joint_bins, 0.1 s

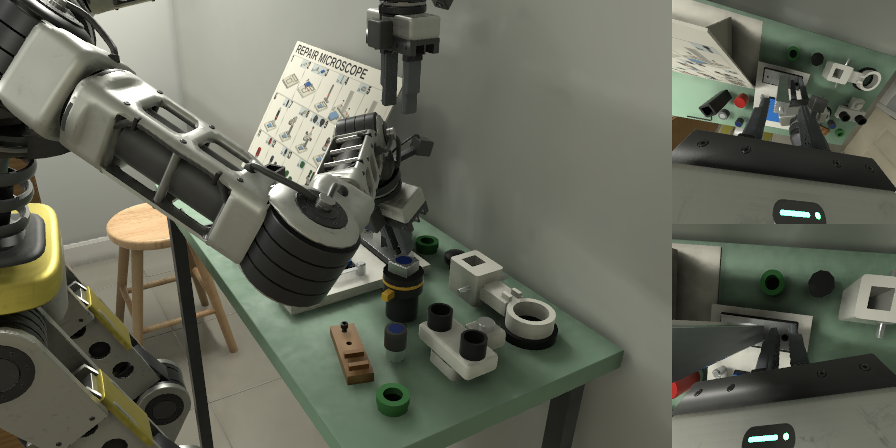R joints 50 42 -67 105 46 -69 36, 490 -136 46, 41 19 -89, 41 -91 -1, 14. L joints 103 -13 -96 44 -75 93 -119, 505 -91 251, 0 0 -100, 8 -100 0, 40. Torso joints 404. Base. Camera 78 -847 484, 36 82 -44, 92 -40 -1

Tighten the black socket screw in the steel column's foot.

129 130 127 126 136 133 112 32 128 128 128 128 128 128 128 92 128 128 128 128
